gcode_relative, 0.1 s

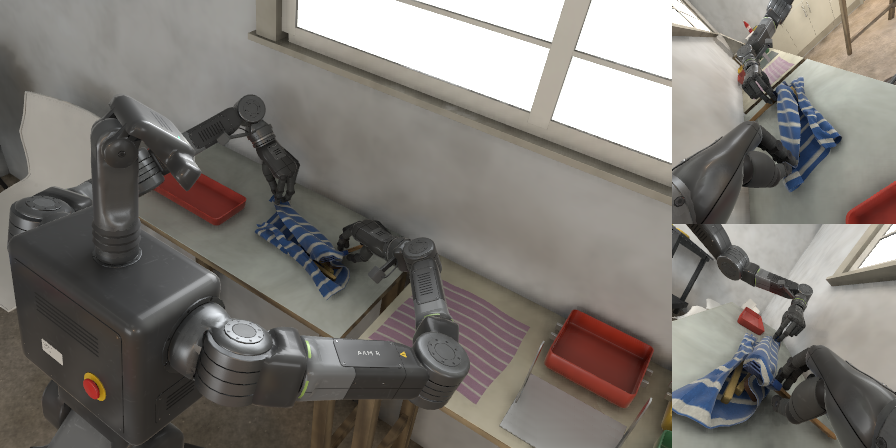R 579 -84 816, 9 54 -84, 22 81 54, 13, tips 15 31 124, 24 60 126, 6 60 126, -10 40 66, -21 39 59. L 612 150 837, 0 -6 -100, 9 99 -6, 0, tips 13 -45 124, 25 -51 126, 7 -54 127, -10 -43 56, -22 -42 51. Base. Camera -319 -608 1757, 65 41 -64, 58 -81 7

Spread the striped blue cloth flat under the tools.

T1 G91 G1 X0.0 Y0.0 Z0.0 A0.0 B0.0 C0.0 S6.0
T1 M100 (thumb) 0.0 1.3 0.0
T1 M100 (index) 0.1 2.5 0.1
T1 M100 (middle) 0.0 -2.7 0.0
